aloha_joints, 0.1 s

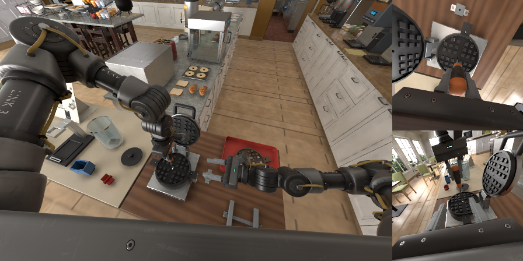R joints 52 49 -105 133 10 -15 -136, 343 -33 1098, 25 93 -28, 97 -25 0, 54. L joints 105 17 -118 128 -63 -3 -83, 397 142 1095, 2 1 -100, -98 18 -2, 29. Torso joints 920. Base. Camera 125 4 1610, 62 4 -78, 6 -100 0
[1.837, 0.290, -2.064, 2.234, -1.105, -0.056, -1.456, 0.26, 0.902, 0.857, -1.827, 2.325, 0.168, -0.261, -2.382, 0.49, 0.920, 0.000, 0.000, 0.000]

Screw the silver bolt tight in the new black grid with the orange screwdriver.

[1.831, 0.301, -2.076, 2.239, -1.089, -0.077, -2.033, 0.00, 0.898, 0.855, -1.828, 2.319, 0.169, -0.258, -2.385, 0.49, 0.923, 0.000, 0.000, 0.000]
